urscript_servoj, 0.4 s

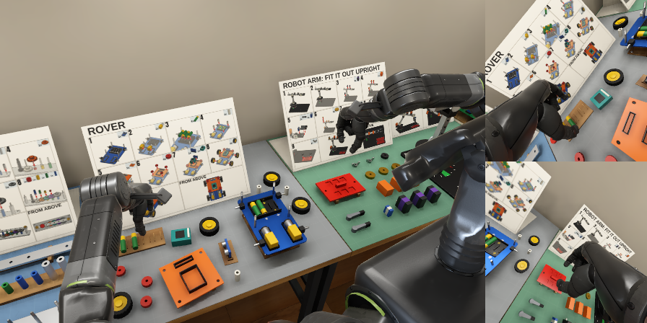R joints 130 42 -82 122 88 -100 85, 424 -129 243, 0 0 -100, 99 -11 0, 18, tips 15 24 124, 15 70 125, 7 43 74, -10 40 66, -21 39 59. L joints 134 70 -121 92 109 -56 -13, 543 381 116, 0 0 -100, -87 50 0, 41, tips 15 -8 124, 15 -85 126, 6 -44 74, -10 -40 66, -21 -39 60. Torso joints 182. Base. Camera -50 439 758, 67 -37 -64, -48 -88 0
servoj([2.2768, 0.7282, -1.4244, 2.1234, 1.5332, -1.7405, 1.4752]) # right
rq_move(207) # right
set_thumb([0.015, 0.024, 0.124]) # right
set_index([0.015, 0.070, 0.125]) # right
set_middle([0.007, 0.043, 0.074]) # right
set_ring([-0.010, 0.040, 0.066]) # right
set_little([-0.021, 0.039, 0.059]) # right
servoj([2.3442, 1.2266, -2.1063, 1.6092, 1.9055, -0.9739, -0.2339]) # left
rq_move(145) # left
set_thumb([0.015, -0.008, 0.124]) # left
set_index([0.015, -0.085, 0.126]) # left
set_middle([0.006, -0.044, 0.074]) # left
set_ring([-0.010, -0.040, 0.066]) # left
set_little([-0.021, -0.039, 0.060]) # left
set_torso([0.182])
set_base([0.000, 0.000, 0.0000])

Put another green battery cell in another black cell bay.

servoj([2.2847, 0.7271, -1.4194, 2.1196, 1.5393, -1.7455, 1.4729]) # right
rq_move(206) # right
set_thumb([0.015, 0.023, 0.124]) # right
set_middle([0.006, 0.043, 0.074]) # right
set_little([-0.021, 0.039, 0.060]) # right
servoj([2.2948, 1.2214, -2.1448, 1.5823, 1.6917, -0.8765, 0.1034]) # left
set_index([0.015, -0.086, 0.125]) # left
set_middle([0.006, -0.044, 0.075]) # left
set_torso([0.179])
set_base([0.000, 0.000, -0.0004])
